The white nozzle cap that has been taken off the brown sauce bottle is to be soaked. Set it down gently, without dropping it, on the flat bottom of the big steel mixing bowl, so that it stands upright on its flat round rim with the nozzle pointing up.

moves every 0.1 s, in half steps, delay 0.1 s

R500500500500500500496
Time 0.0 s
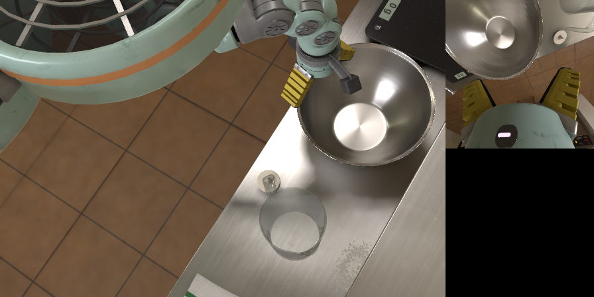C568 R508728369502600498427500432087e467671362

R487502490493506497500
R463506474479516493489e459510485
R436510456466526488500e431516479
R419514446459534483489e412524482
R410516440455538477500e403526489
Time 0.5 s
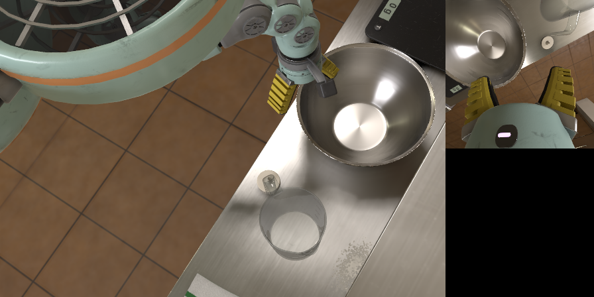C568 R499728363507598481418495442076e459673359

R410516440457538473492e400532499
R419512444461532475500e409530505
R433510454468526478500
R457506469478518484500
R480502485
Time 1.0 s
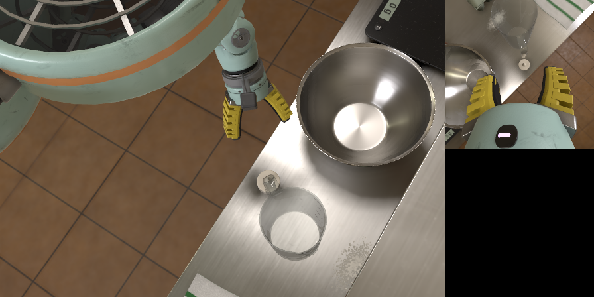C568 R479732350516584448405499469067e436679359

R498498495496502498500
hold
hold
R500502500500500500500
R500510500e500508500
R500522500e500522500
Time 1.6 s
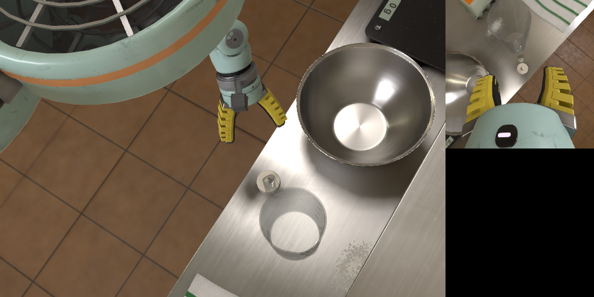C568 R478732349517582445404500471067e434680359

R500534500e500536500
R500546500e499546502
R498556499e499550502
R500554500e500546500
R499546502e500544500
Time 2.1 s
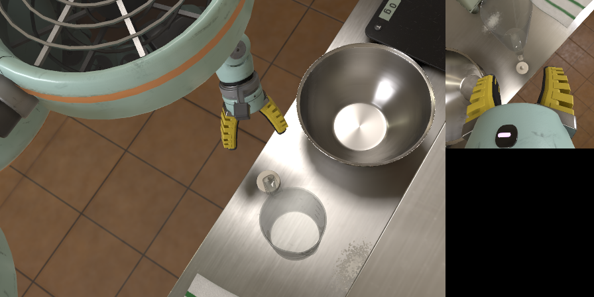C568 R478741349517582445404500471067e434689359

R501542503e500542500
R499542502e500542500
R500540500e500542500
R500542500e498542499
R500542500e500544500
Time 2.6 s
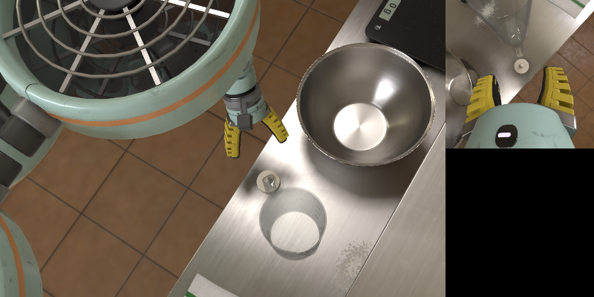C568 R478753349517582445404500471067e434700359

R500544500e500544500
R500544500e500544500
R500542500e500544500
R500536500e498540499
R500524500e498530499
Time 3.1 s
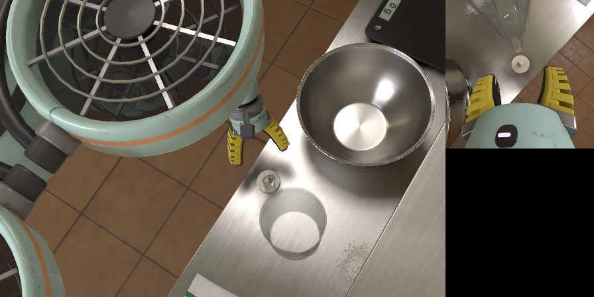C568 R478765349517582445404500471067e434713359

hold
hold
hold
hold
hold
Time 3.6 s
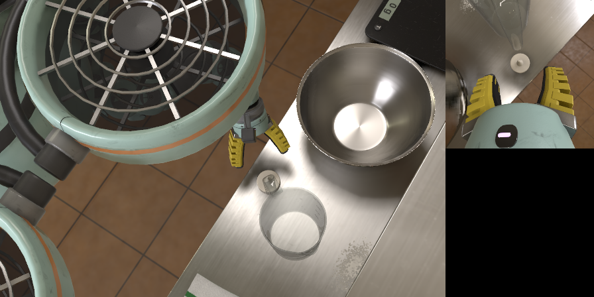C568 R478767349517582445404500471067e434715359

hold
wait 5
R504520484
R511542470
R513556458
R514556461
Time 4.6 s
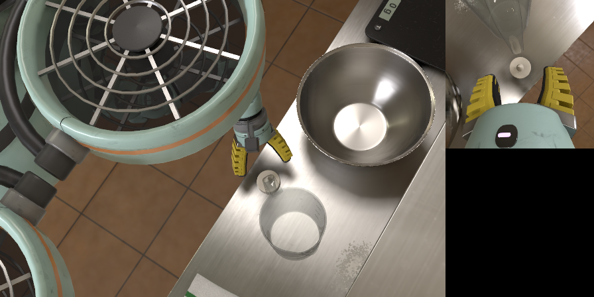C568 R480772345516582445404500471067e435716358

R511548468
R507536477501500498471
R505518489
R503506497
hold
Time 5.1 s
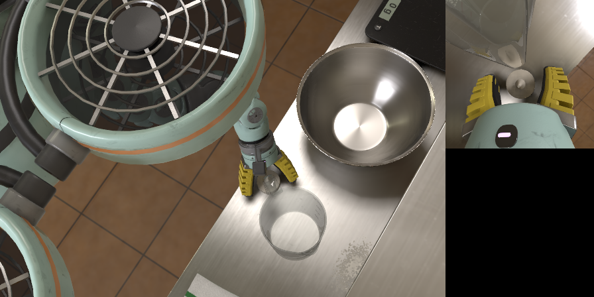C568 R482782339517582445404500471067e437721357

hold
hold
hold
hold
hold
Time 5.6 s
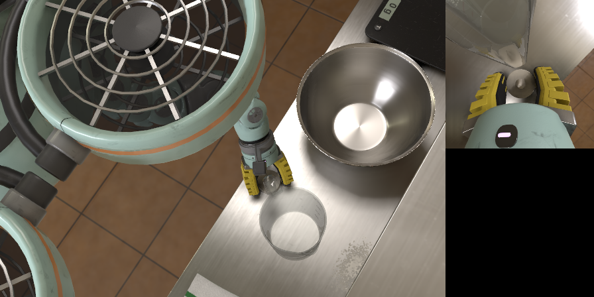C568 R482782339517582445404500471045e437721357

hold
hold
R500502500500500500490
hold
hold
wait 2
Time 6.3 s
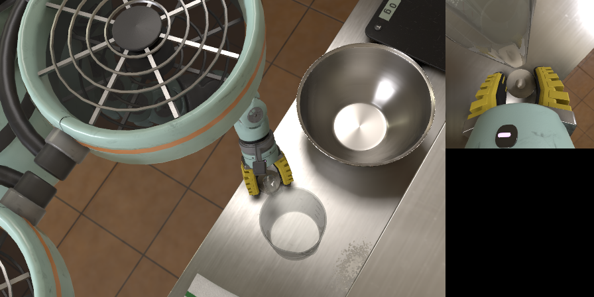C568 R482782339517582445404500471045e437721357

hold
R496486514
R493466527
R491440537500498500500
R489422537500496500504
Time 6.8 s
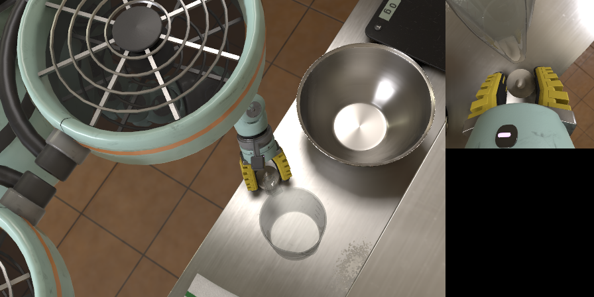C568 R481778342517582446404501471045e436719357

R493410532499492502500e483464504
R500404526501490503500e485472511
R516414520515488511500e507476503
R532428516533482520500e540468482
R548438516537474524500e564460466
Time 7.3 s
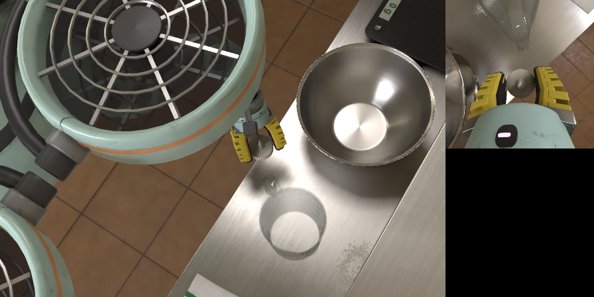C568 R480756349519584450407500464045e433711358

R564442523517460516500e570456473
R582450532496450500500
R596470536481448483500e548484514
R606488536480450474500e536508528
R608504537486454477500e536524533
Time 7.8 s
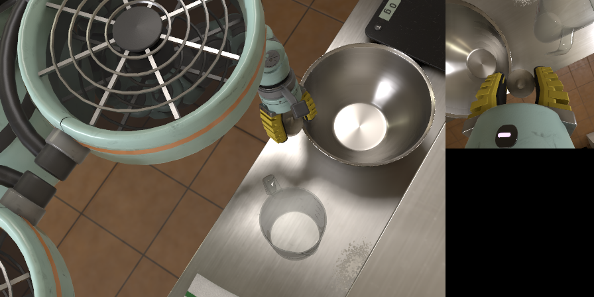C568 R498743355526590464424496435045e449702355

R611510536491458479500e542526533
R610514533497462486500e550522532
R602514532498466490500e554510531
R586512528500472494500
R565508521500480496500
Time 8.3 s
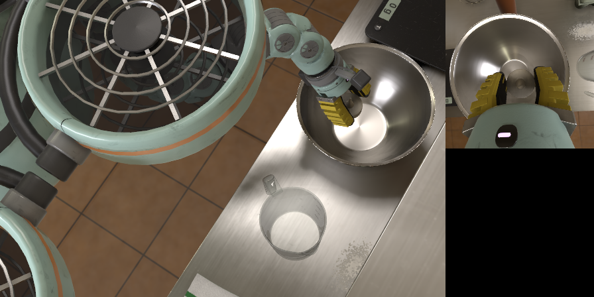C568 R528746365550582473454500411045e464707365

R535506510
R511502505499496497500
hold
hold
hold
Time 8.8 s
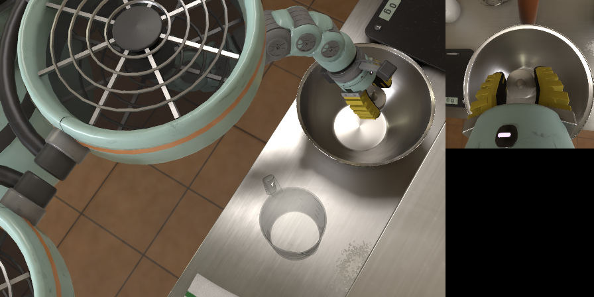C568 R534747367553582477460500408045e467707367

hold
hold
R501500498
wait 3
R501532498
R501564498
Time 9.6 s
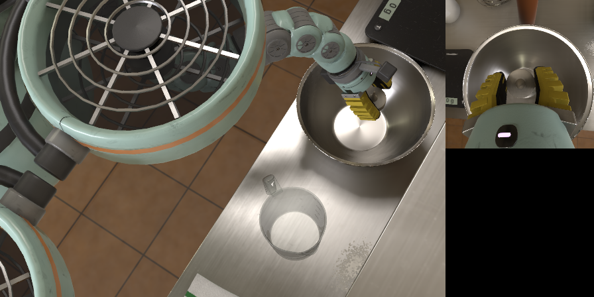C568 R534747367553582477460500408045e467708367

R499592497
R500600496
R497600497
R496586498
R497566501
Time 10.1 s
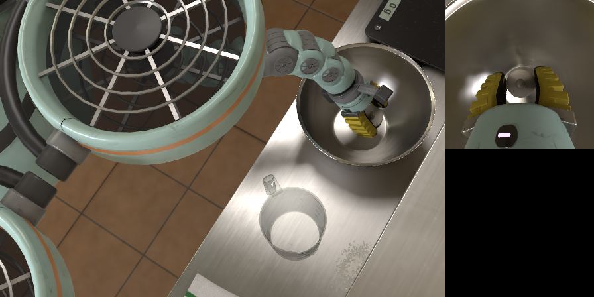C568 R535769366552582477460500409045e467716373

R497548501
R497526501
hold
R500500500
hold
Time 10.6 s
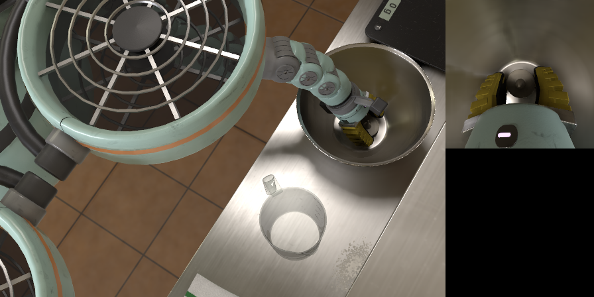C568 R534780367553582477460500408045e469720378

hold
R500502500
R500504500
R500506500
R500506500
R500506500
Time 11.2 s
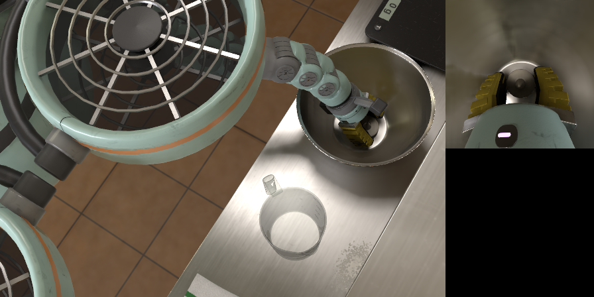C568 R534780367553582477460500408045e469720379

R500500500500500500490
hold
hold
hold
hold
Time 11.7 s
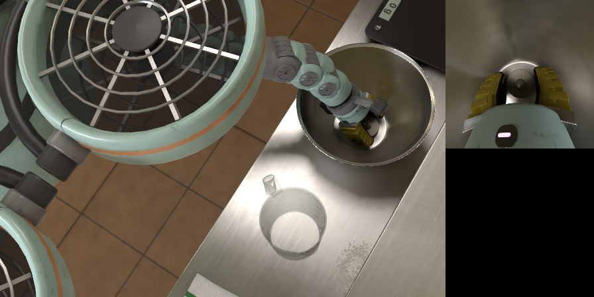C568 R534780367553582477460500408045e469720379

R500500500500500500504
R498500499500500500515
R498500499500500500514
hold
hold
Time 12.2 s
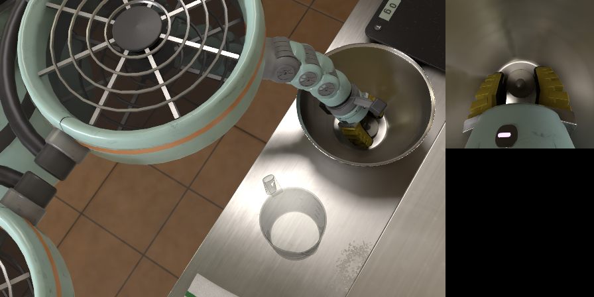C568 R534780367553582477460500408048e469720379

R502500501
hold
R500498500
R497482501
R495462502
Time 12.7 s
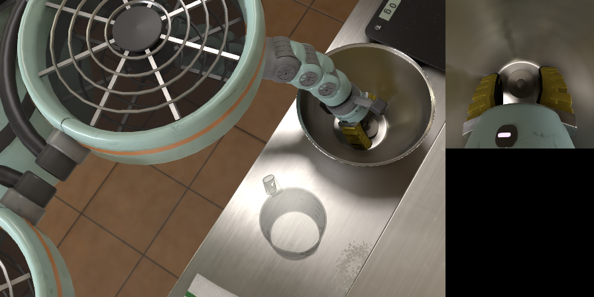C568 R534780367553582477460500408057e469720379

R490438504
R484424506501500498505e479464452
R480416511499500497500e479452452
R477416514499500497506e482450460
R470416515499500497500e480454465
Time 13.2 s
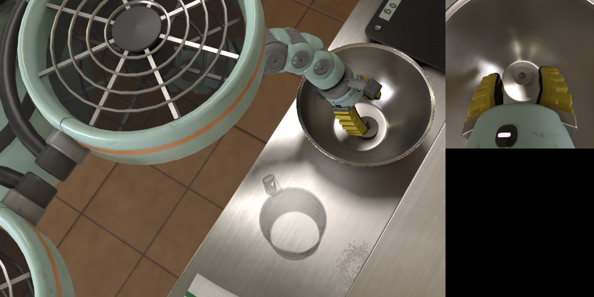C568 R530762369554580476460500408060e463713369

R467416516500500496500
R465424516497500497500e478468480
R469434513497500497500e480486491
R479452509e486498498
R493474501500500500504e496500500
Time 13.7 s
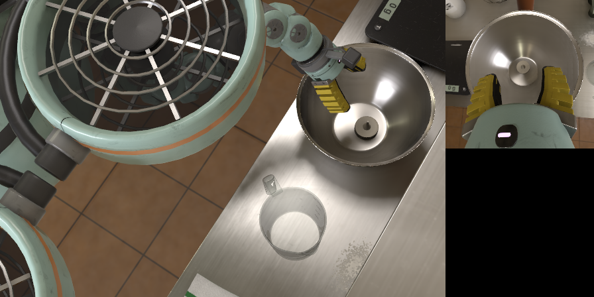C568 R521742373558578475460500408064e457705362

R501494498500500500500
hold
hold
R502498501500500500496
hold
hold
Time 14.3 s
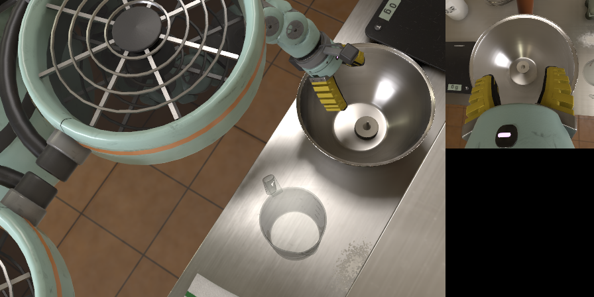C568 R521741372558578475460500408069e457705362

R500500500500500500506
hold
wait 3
R499500502
hold
hold
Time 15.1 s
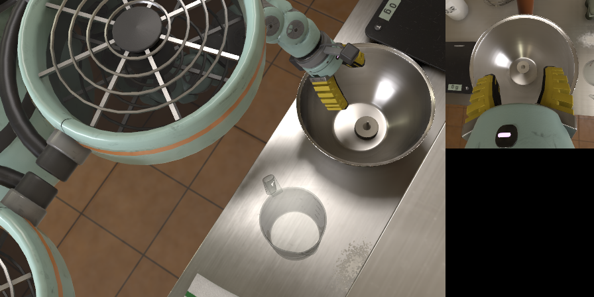C568 R521741372558578475460500408066e457705362

hold
hold
hold
hold
hold
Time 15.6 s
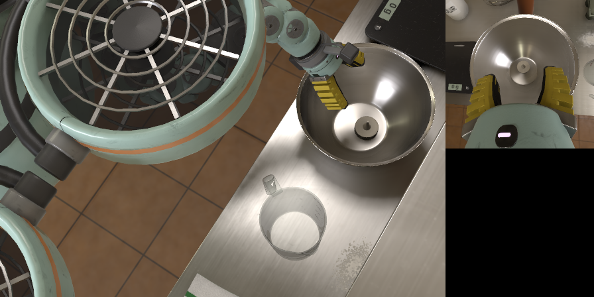C568 R521741373558578475460500408066e457705362

hold
hold
hold
hold
hold
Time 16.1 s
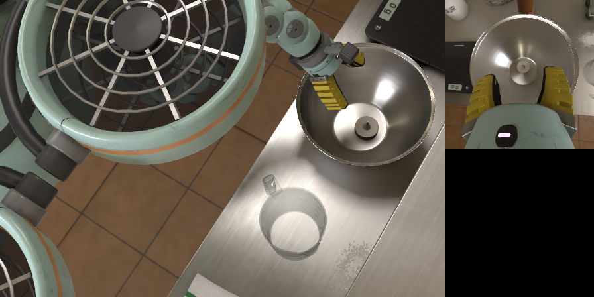C568 R521741373558578475460500408066e457705362

done
